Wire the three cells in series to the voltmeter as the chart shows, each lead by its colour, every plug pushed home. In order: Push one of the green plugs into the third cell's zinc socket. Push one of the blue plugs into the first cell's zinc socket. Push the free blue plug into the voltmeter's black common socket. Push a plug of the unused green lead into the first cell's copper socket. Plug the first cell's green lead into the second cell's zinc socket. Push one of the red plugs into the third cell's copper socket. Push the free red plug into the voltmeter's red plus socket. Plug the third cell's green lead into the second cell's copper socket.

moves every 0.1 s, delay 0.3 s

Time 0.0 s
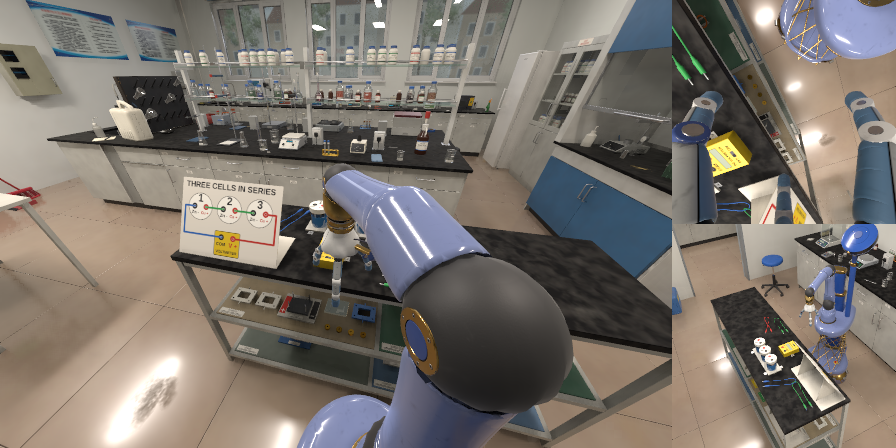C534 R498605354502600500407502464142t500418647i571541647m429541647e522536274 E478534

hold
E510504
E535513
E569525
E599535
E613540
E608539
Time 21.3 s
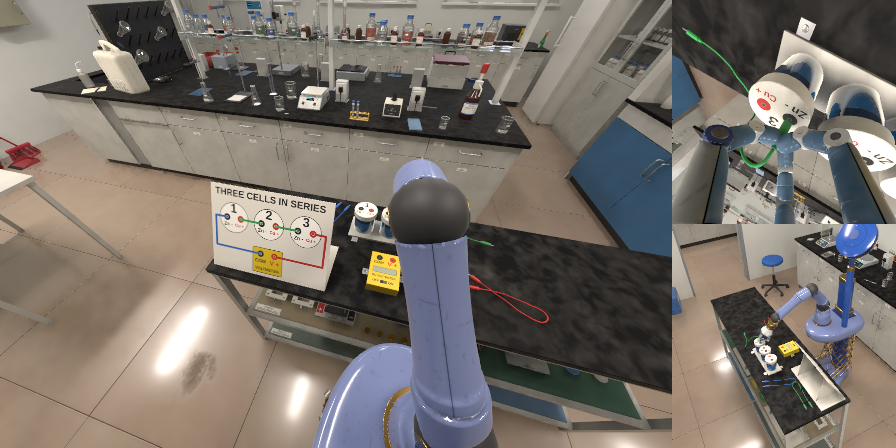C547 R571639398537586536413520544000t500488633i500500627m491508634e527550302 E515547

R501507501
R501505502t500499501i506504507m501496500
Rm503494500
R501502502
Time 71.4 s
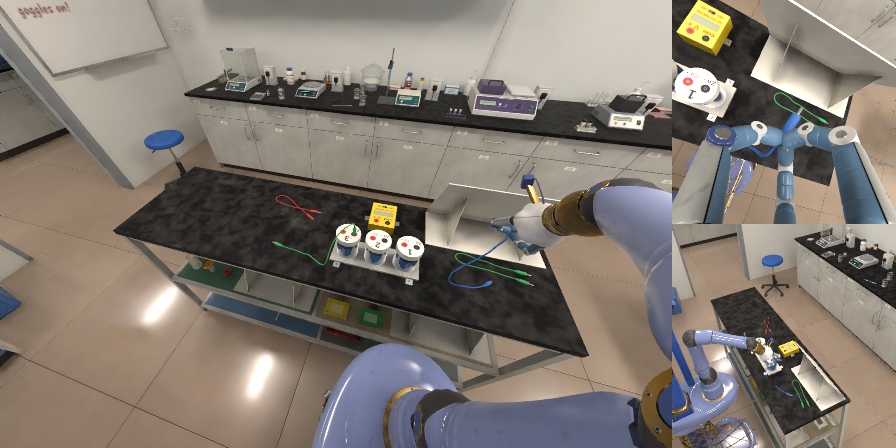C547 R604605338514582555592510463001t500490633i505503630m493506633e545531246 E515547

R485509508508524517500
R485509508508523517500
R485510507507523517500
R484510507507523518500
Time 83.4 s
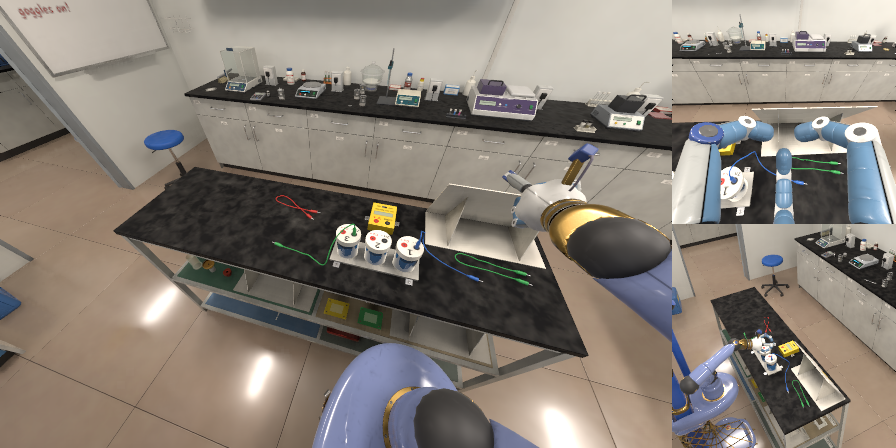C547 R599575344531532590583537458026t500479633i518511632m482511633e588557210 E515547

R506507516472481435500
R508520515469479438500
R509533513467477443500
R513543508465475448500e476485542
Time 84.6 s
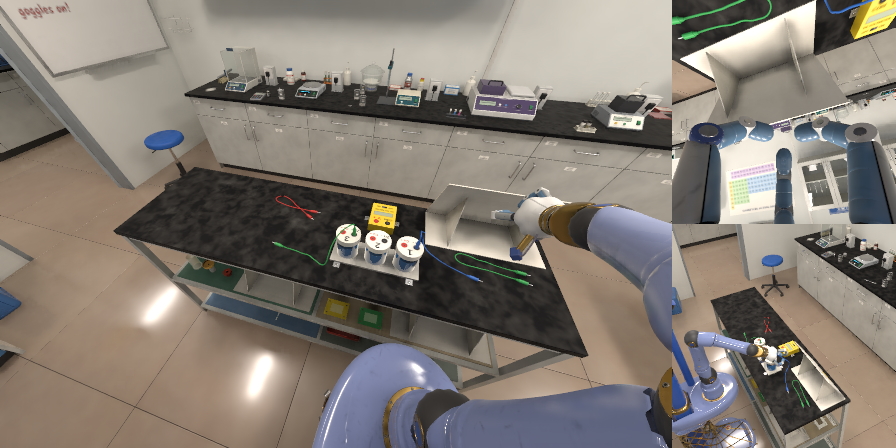C547 R614599354524565572445449565026t500479633i518511632m482511633e548531249 E515547

R505519487490490496500
R503510493494495498500
R501503497
hold
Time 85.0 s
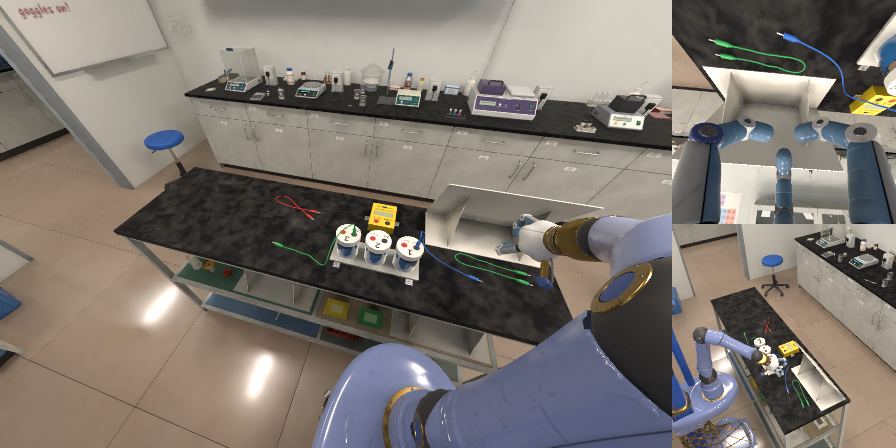C547 R616616345518580557421478557026t500479633i518511632m482511633e550532260 E515547

hold
hold
R499506503496500499500
R497512505492501497500e502502510
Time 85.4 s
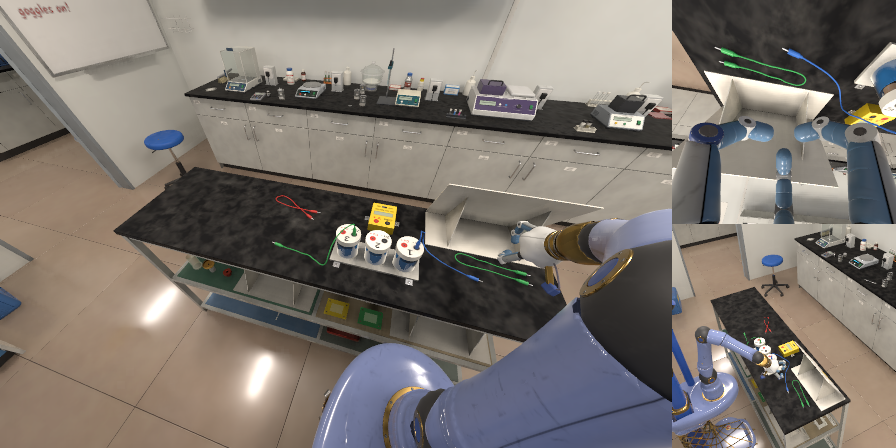C547 R617618343517583553418482554026t500479633i518511632m482511633e550532262 E515547

R496521508487501495500
R496529510482502492500
R494539514475502489500
R492546517470502487500
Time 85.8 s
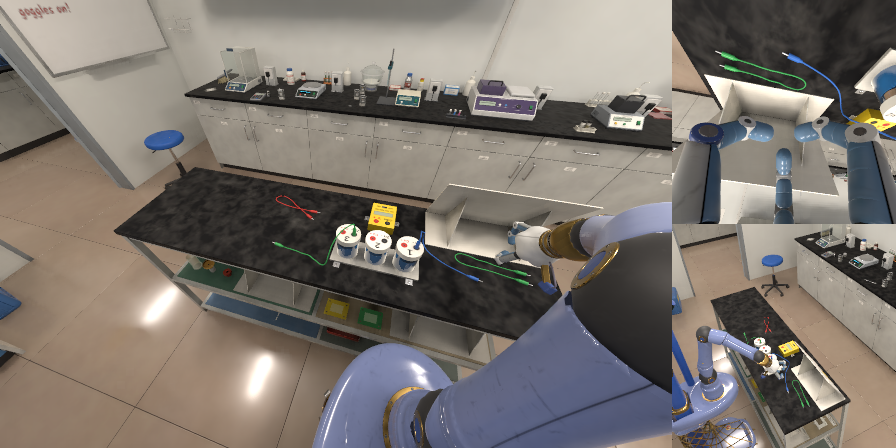C547 R616621344519585548418487555026t500479633i518511632m482511633e550532264 E515547

R492548517468503486500e467540583
R493548515468503486500
R494543513472502487500
R496536510478502490500
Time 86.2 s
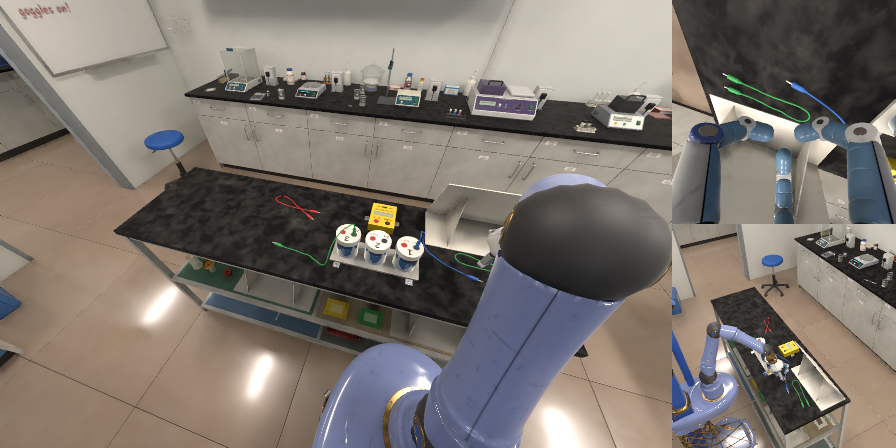C547 R614638349532593517419517556026t500479633i518511632m482511633e546538285 E515547

R497525507484502493500
R498516504490501496500
R498508502495500498500
hold
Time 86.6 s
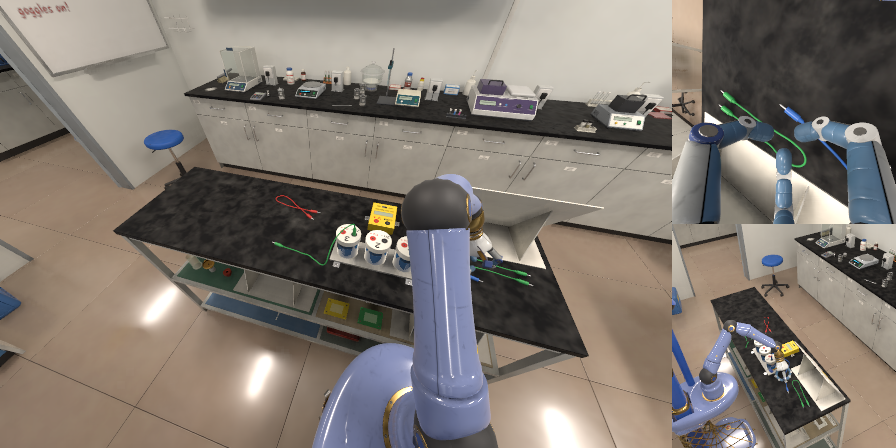C547 R613657354548585479427552545026t500479633i518511632m482511633e535560314 E515547

R500500500
hold
R501501500
R502505499
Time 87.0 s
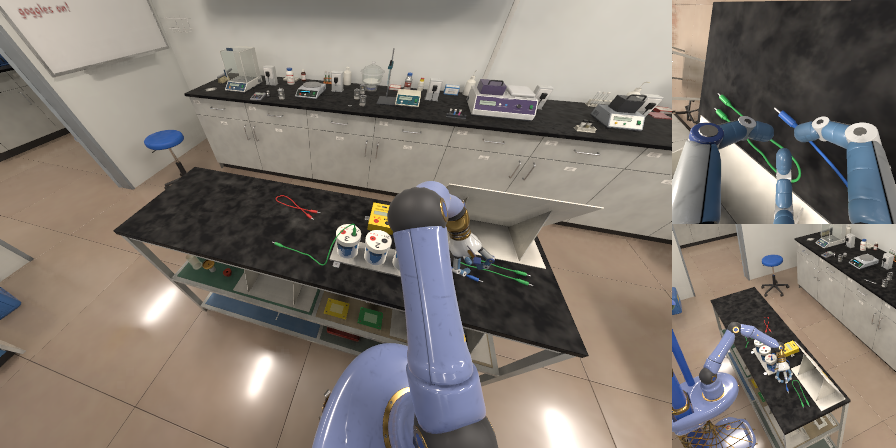C547 R612662355551581470430559540026t500479633i518511632m482511633e533567319 E515547

R505510498
R508517497
R510521496
R508520497500499500500
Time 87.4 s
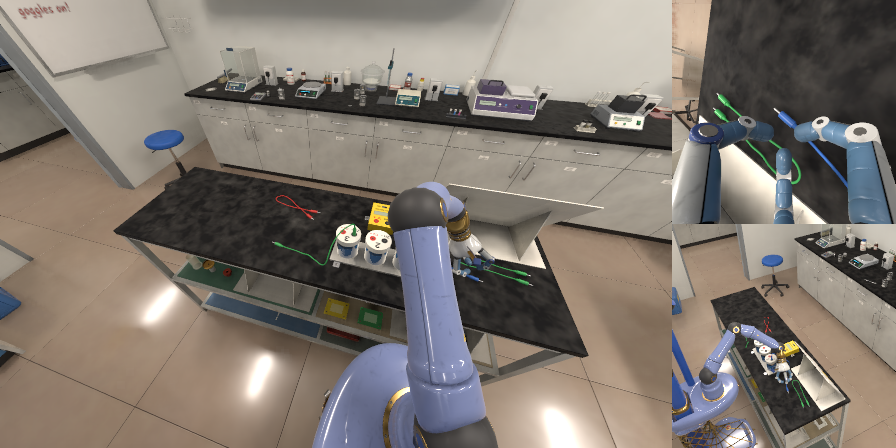C547 R613664354551581470430559540026t500479633i518511632m482511633e533568320 E515547

R504515498
R501509499
R500505500
Re497503502
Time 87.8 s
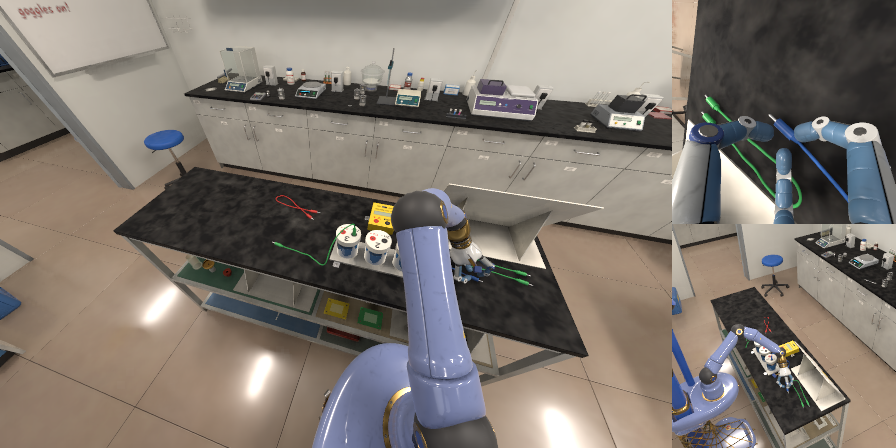C547 R616671353551581470430559539026t500479633i518511632m482511633e536572323 E515547

hold
hold
hold
R501501500t500503500i498498500m502499500
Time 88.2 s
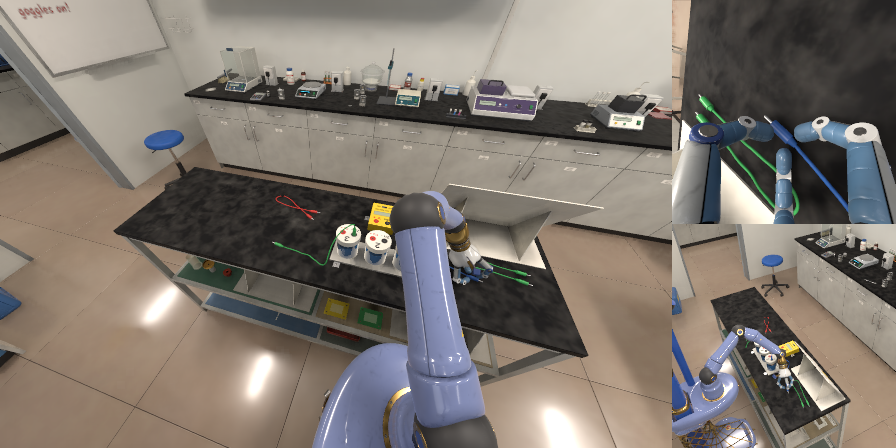C547 R616674353551581470430559539026t500479633i518511632m482511633e536574324 E515547

R501502500t500506500i496497500m504498500
R501503500m504498500
R500503500t500504500i496498500m504498500
Rt500504500i496498500m504498500
Ri496498500m505498500
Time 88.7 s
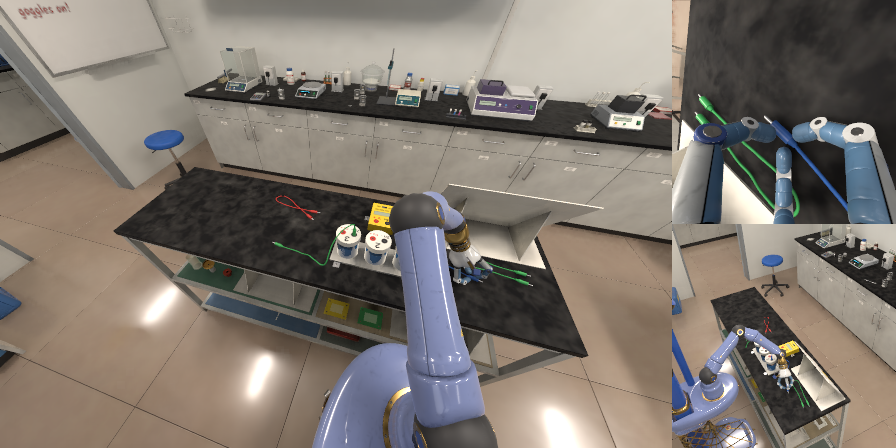C547 R616674353551581470430559539022t500482633i516509632m483510633e536574324 E515547

R501502499t500504500i496498500m505499500
Rt500499500i496498500m505499500
Rt500500499i499500499m501500499
Rt500503497i495498496m505498496
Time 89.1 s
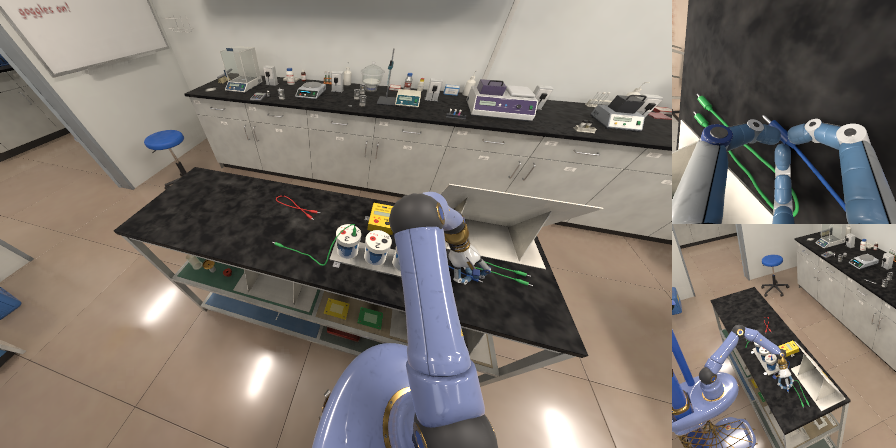C547 R616675353551581471429559539011t500487633i512506633m488506633e536575324 E515547

Ri495498496m505498496
Rt500504498i494497496m506498496
R500499499i493497496m507498496
R500495499i492497495m508497495
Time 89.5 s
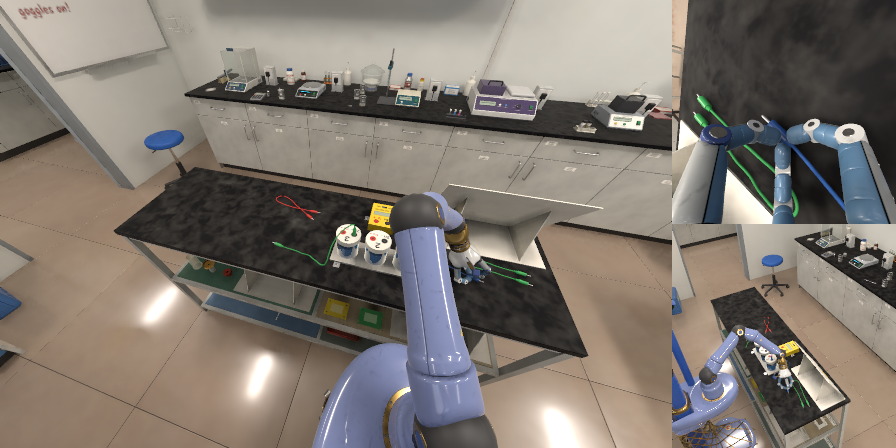C547 R616675353551581471429559539009t500487632i512506633m488505632e536575324 E515547

R500490500t500502500i491496494m509497494
R500487500t500503500m509496494
R501486500t500503499i490496493m510496493
R501487499t500504498
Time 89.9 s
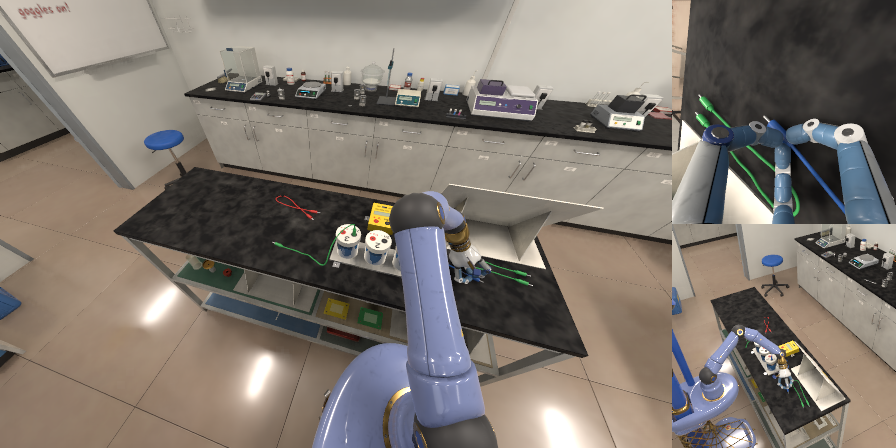C547 R616674353551581471429559539007t500490630i511505632m489505632e536574324 E515547

R501491500t500504497
hold
Ri490497493
hold
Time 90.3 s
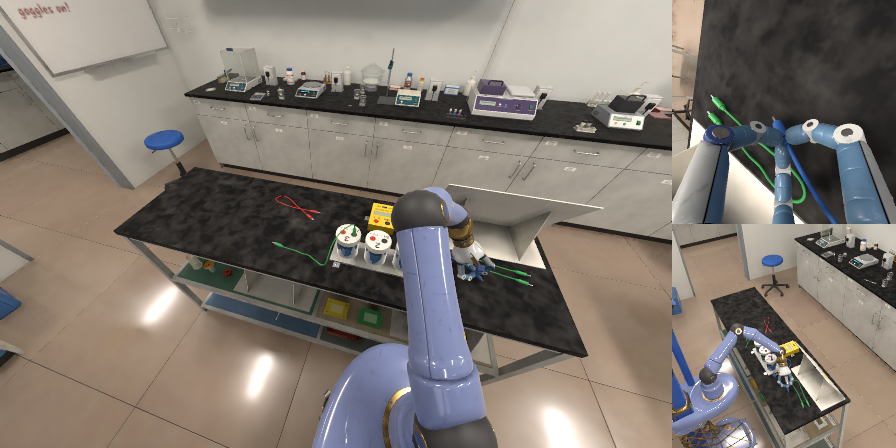C547 R616669353551581471429559539006t500490631i511505632m489505632e536571322 E515547

R499499500
R497495500502502499500
R494490501503504499500
R490482502505507499500
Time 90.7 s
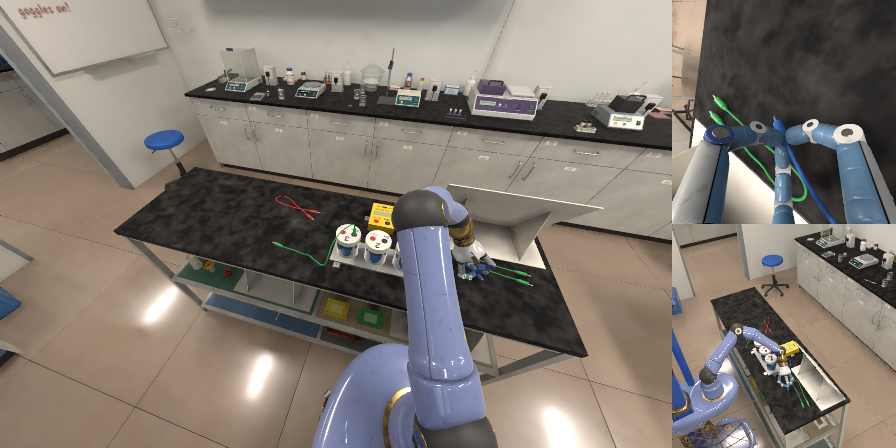C547 R617668353551581470430559539006t500490631i511505632m489505632e536570322 E515547

R485474503508510498500
R480465503510513497500
R476457505512516497500i489497493e480480480
R473453506513519497500
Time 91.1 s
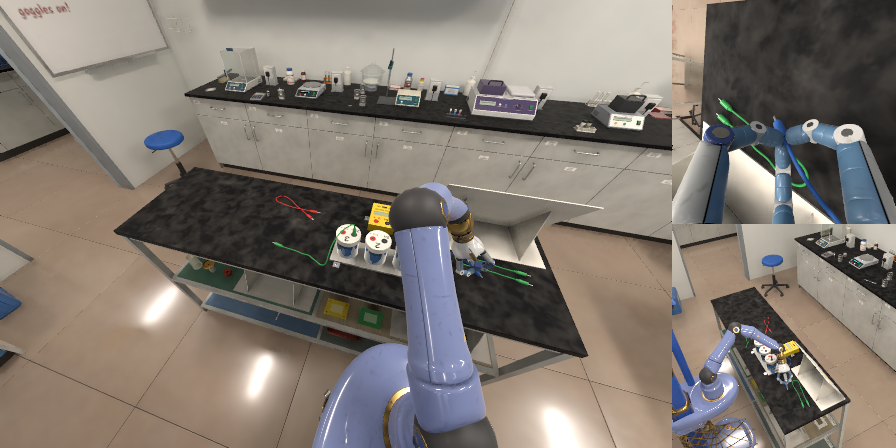C547 R613662354550582472434558548006t500490631i510505632m489505632e533568320 E515547

R471451506514520497500
R471451506514520497500
R472452506513520497500
R472452506513520498500e486490481
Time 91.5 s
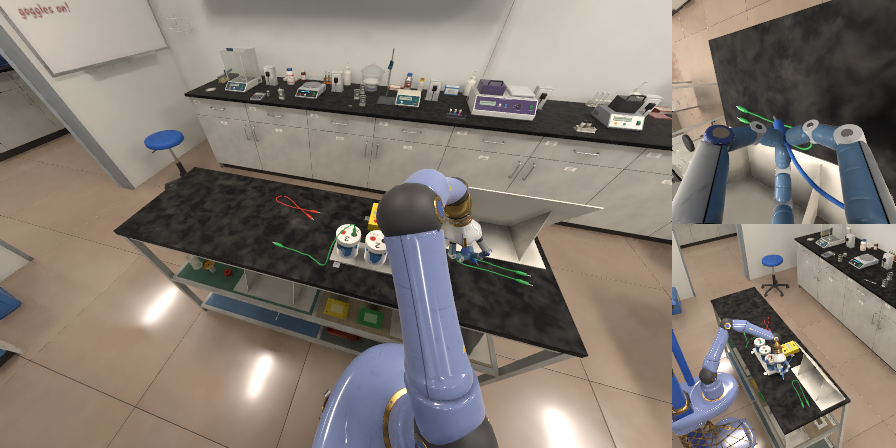C547 R604643356548584475451549572006t500490631i510505632m489505632e526559311 E515547

R472451505513521498500t500503499m511496493
R470451505513521498500
R469453506513521498500
R470457508513521498500
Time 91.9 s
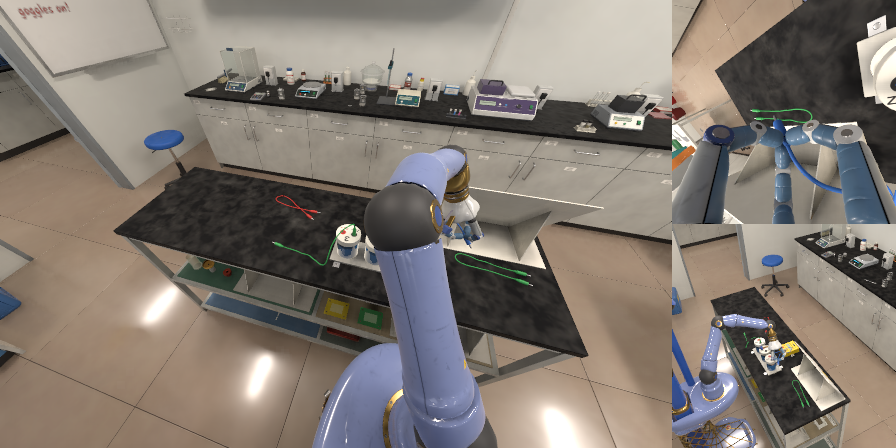C547 R592622358544587480477533591006t500490631i510505632m489505632e519551301 E515547

R471462512513521499500
R471472519512521499500t500506497i490495493m511495493
R470484526512521499500e491516517
R470496533512521500500
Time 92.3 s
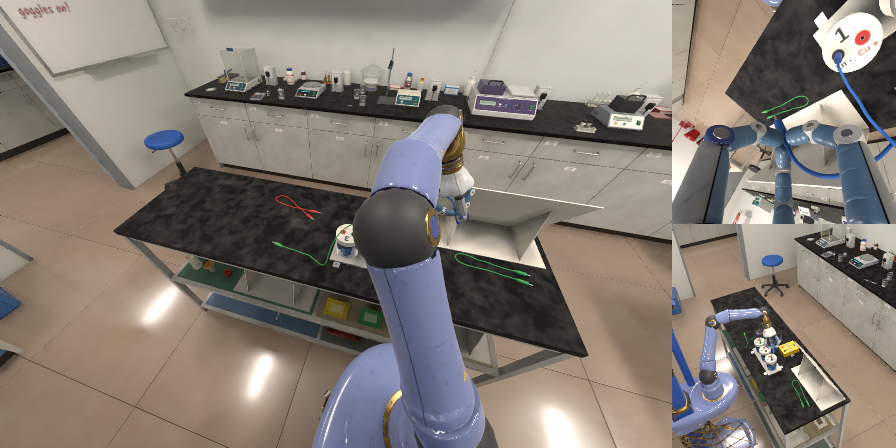C547 R580602360541590485507514599006t500490631i510505632m489505633e515548294 E515547

R470506538513521500500
R473514541514521501500
R474519544514521501500i489494492m511494492
R479526541513521501500
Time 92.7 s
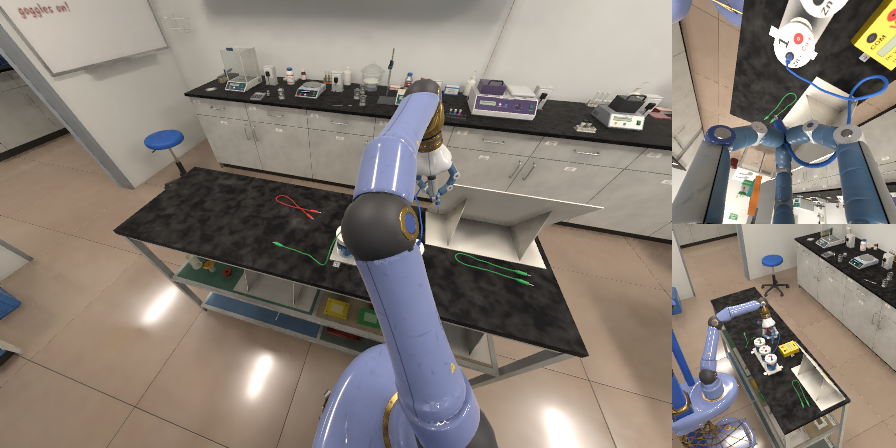C547 R568596371538592489537496593005t500491631i510505633m490505633e512553299 E515547

R483533537513521501500
R487538532513520502500
R490543528512520502500
R495550525511521502500e495528516
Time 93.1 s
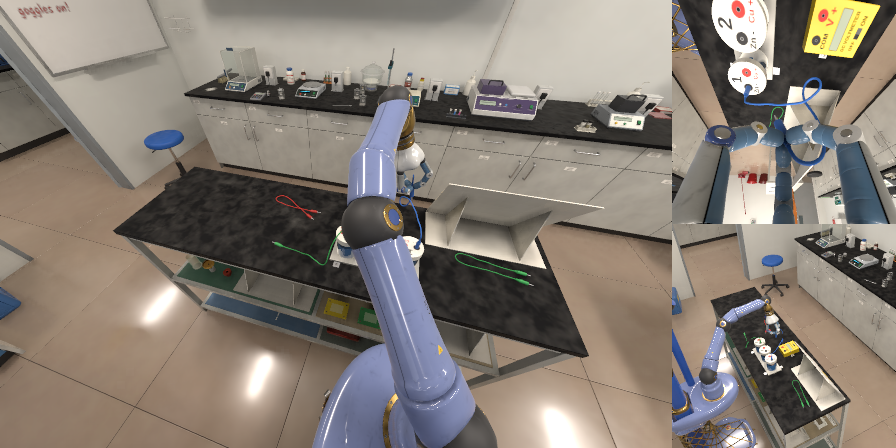C547 R558603385535593494561482577005t500491631i510505633m490505633e512565311 E515547

R498554523511521503500
R500552521511520503500
R501549518510519502500
R500543515508515502500
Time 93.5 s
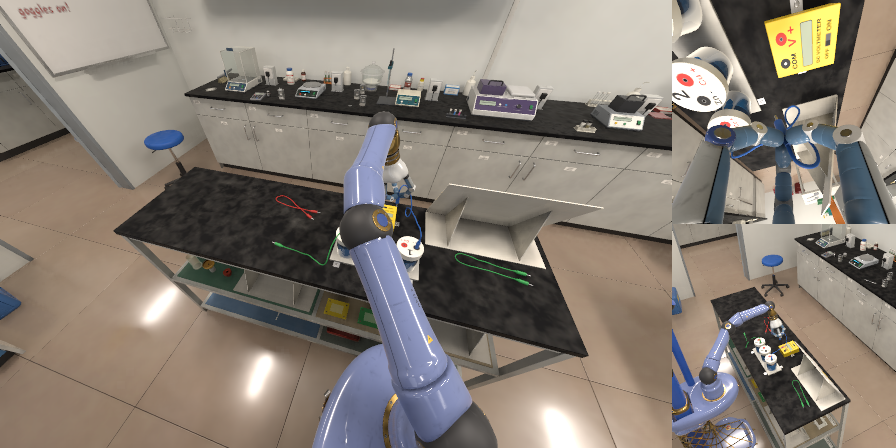C547 R554624397532595500583472548005t500491631i510505633m490505633e512576319 E515547

R500537512507511502500
R501528507505508501500
R500520504503505501500e496512502
R500513502
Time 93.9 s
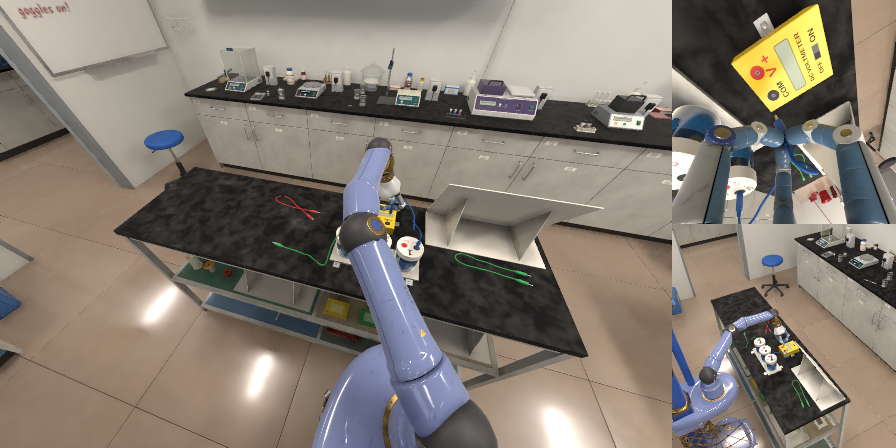C547 R553642403530595503592470524005t500491631i510505633m490505633e512587324 E515547

R500507501
R501503500501500500500
hold
hold
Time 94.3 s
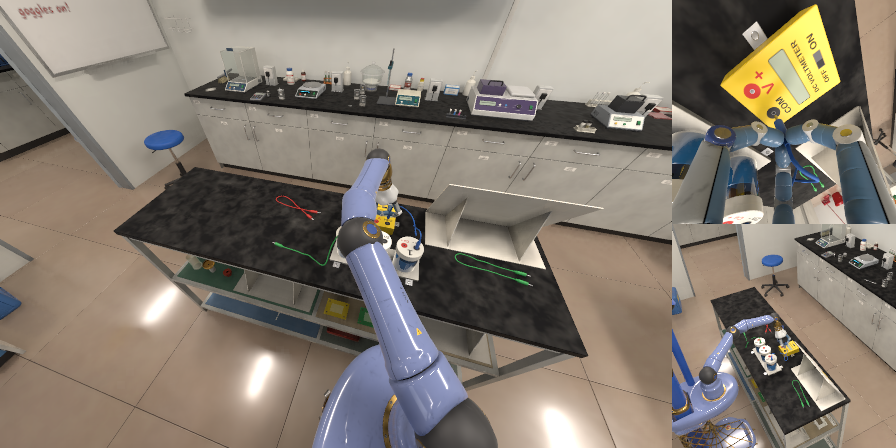C547 R553652405529596505594471515005t500491631i510505633m490505633e511592325 E515547

R500499500
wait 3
R500501499499500498500
R499502499499500497500
R499503498499500496500
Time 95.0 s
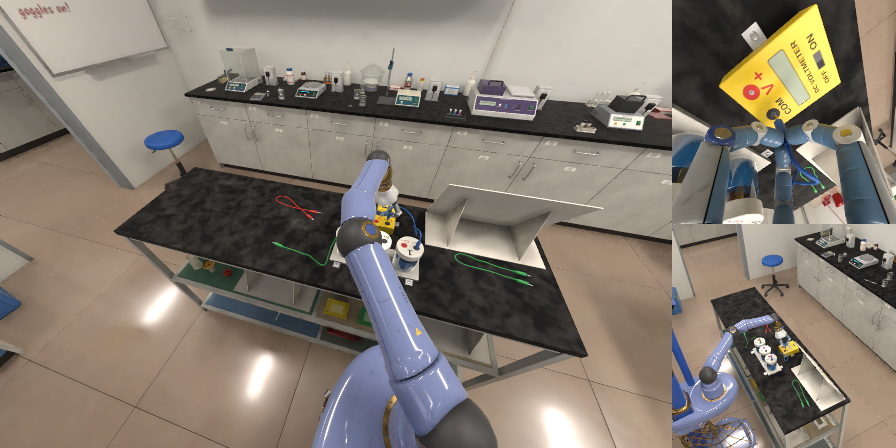C547 R553652405529596506594471514005t500491631i510505633m490505633e510592325 E515547

R499504498499500497500
R499504499499500498500
R500504500
R500504500
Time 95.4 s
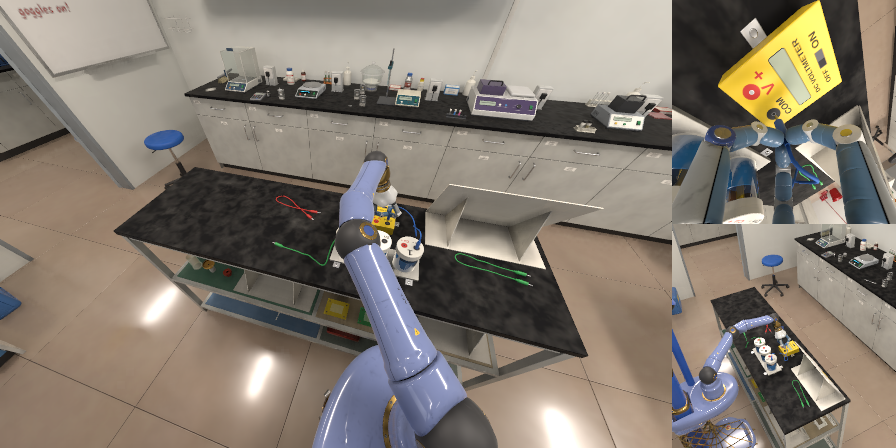C547 R553653404532594505593467515005t500491631i510505633m490505633e509593325 E515547

R500504499
R500503500
R501502500
R501501500
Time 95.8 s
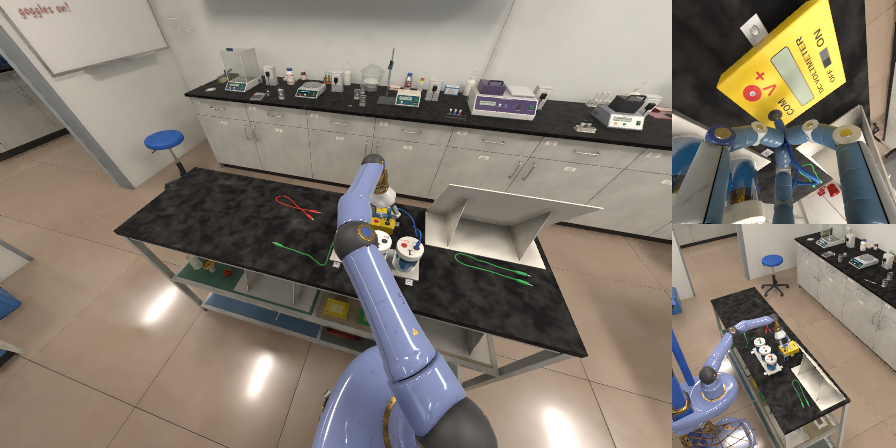C547 R553654404534594504593466515005t500491631i510505633m490505633e509595325 E515547

hold
hold
R500502500t500508495i487493490m513493490
R500504500t500511492i482491485m518491485
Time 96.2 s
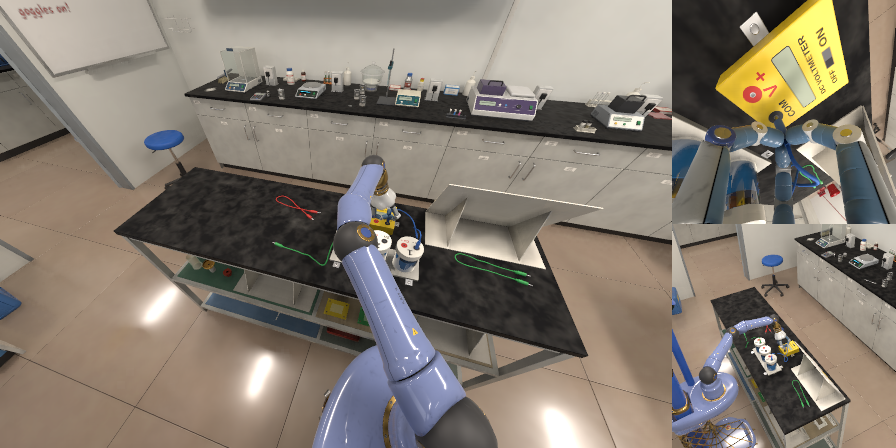C547 R553655404534594504593466515005t500491631i510505633m490505633e509595325 E515547

R500506500i482490484m518490484
R500507500t500511492
R500507500m519490484
R500508500
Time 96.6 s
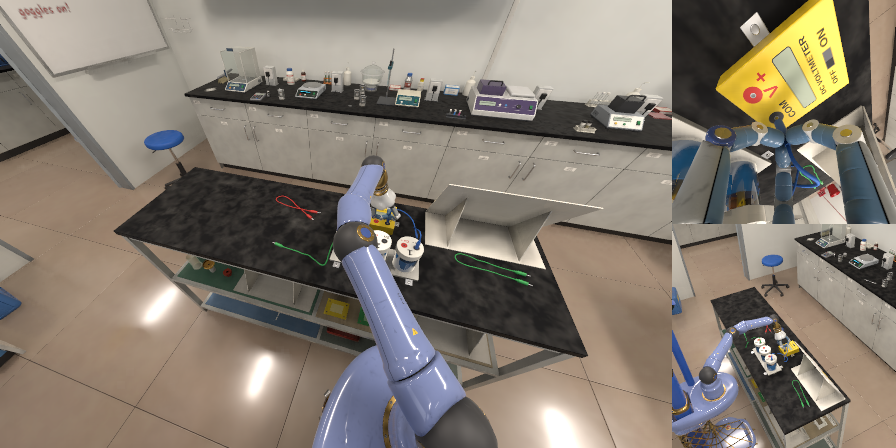C547 R553656404534594504593466515005t500491631i510505633m490505633e509595325 E515547

R500509500
R500509500
R501507500
hold
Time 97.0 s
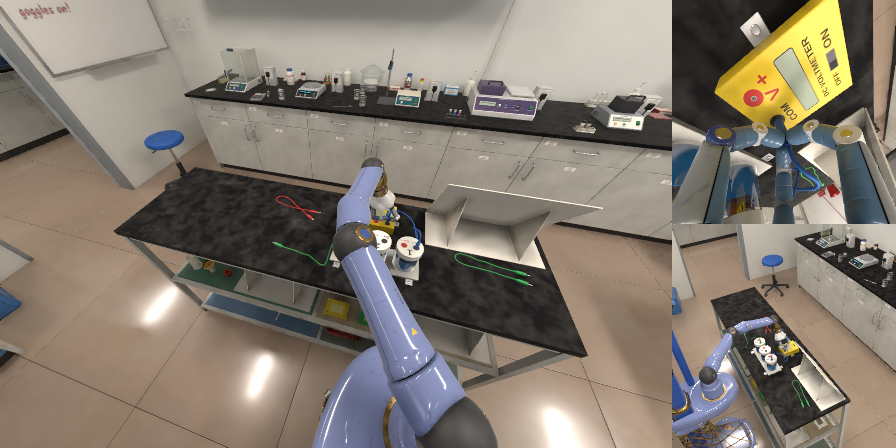C547 R553658404534594504593465515005t500492631i510506633m490506633e508596326 E515547

hold
R500503500t500509493i484491486m516491486
R500501500t500501498i493496493m507496493
R500500500t500491501i504502498m496502498
R500498500t500487502i508505500m492505500
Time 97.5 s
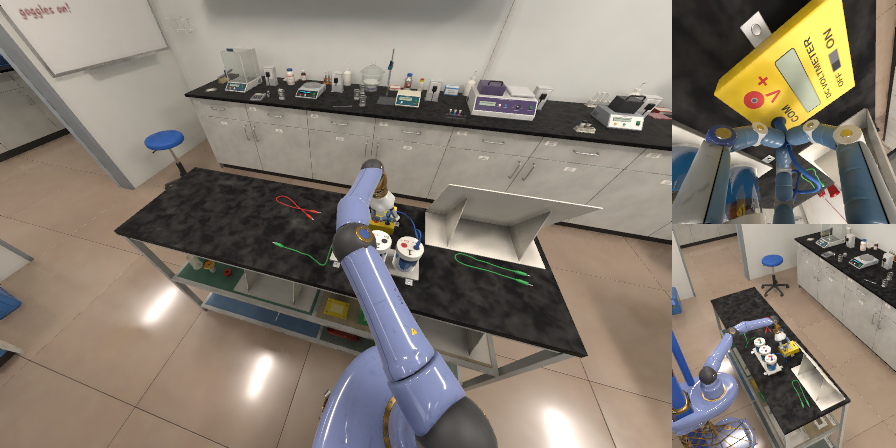C547 R553658405534594504593465515005t500492631i510506633m490506633e508596326 E515547

R499495500t500487503i509506501m491506501
R498493499t500494501m494504501
R496490499i502502500
R493486498499499500500
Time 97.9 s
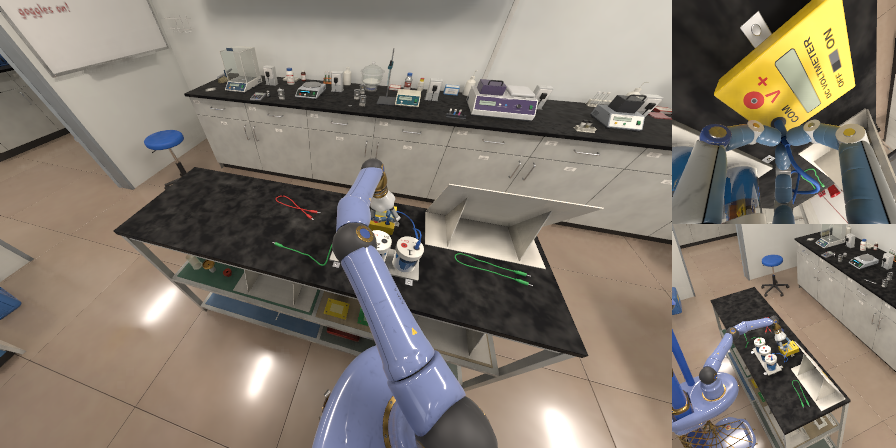C547 R552658404534594504593466515013t500485632i512507631m487507631e508596325 E515547

R495480493498496500500
R498475487496493499500
R504472479493489499500i500499500
R511471472491485499500e489476483
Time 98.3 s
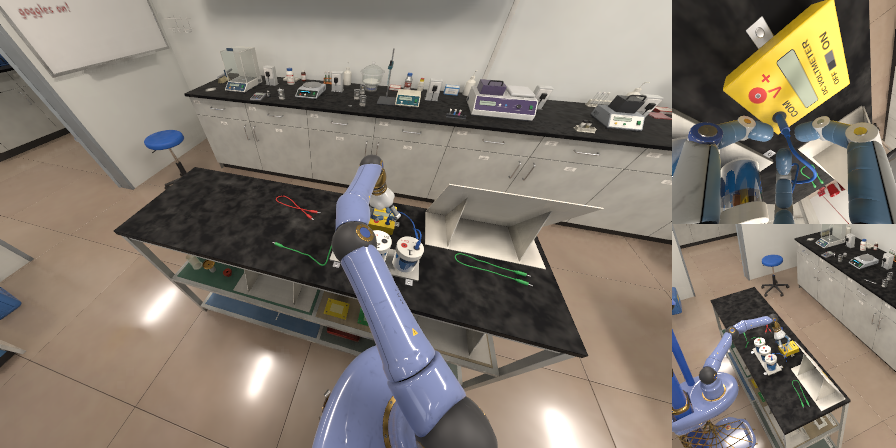C547 R551655404534594504593466515027t500478633i518511633m481511633e508594325 E515547

R521472465489480499500
R528472461486477498500
R532473460485475498500
R534476461484475498500
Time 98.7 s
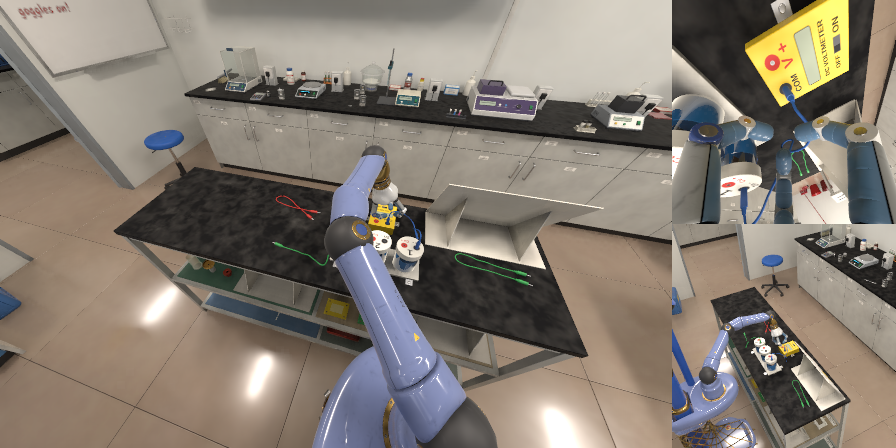C547 R552644398534594502589467530027t500478633i518511632m481511633e504584319 E515547

R537479462484475499500e508472484
R540481463484475499500
R544486465484475499500
R548492468483475500500
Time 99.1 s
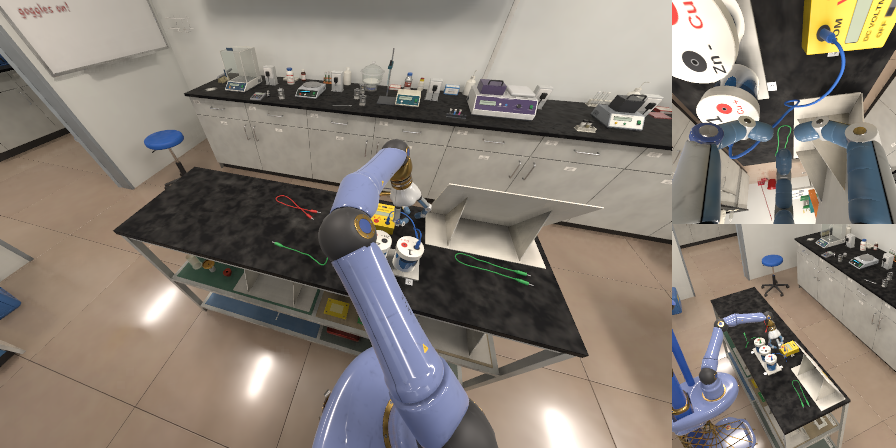C547 R566631381537593496569475568027t500479633i518510632m481511633e504570310 E515547

R552496471483475501500e524485499
R553498472483475501500
R553502474484475501500
R554506476484475501500
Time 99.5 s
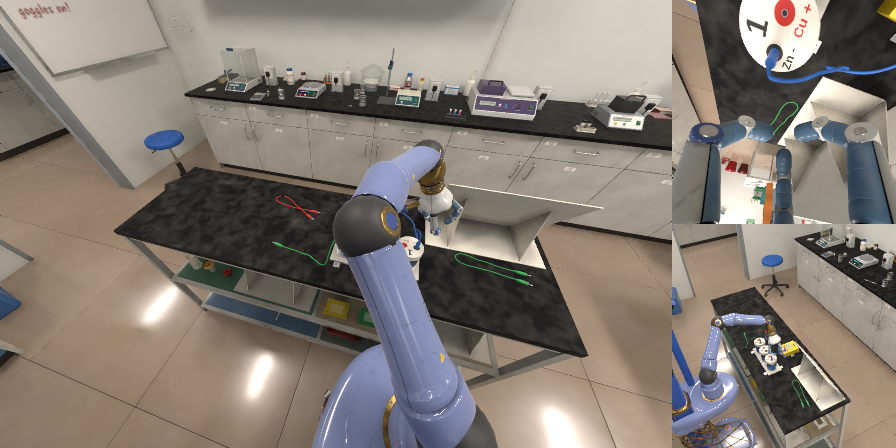C547 R582625369540591490543491590027t500479633i518510632m481511633e511559305 E515547

R552512480484476501500
R549517484484476502500e529506513
R548525489483476502500
R548531494483476503500
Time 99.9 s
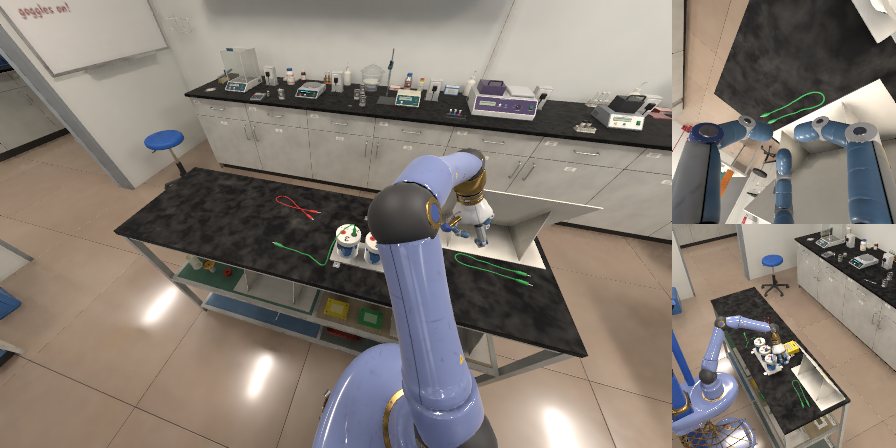C547 R606627357543589483503518598027t500479633i518510632m481511633e523554306 E515547

R547536497483476503500
R546538498484476504500
R544538499484476504500
R541536499485478504500
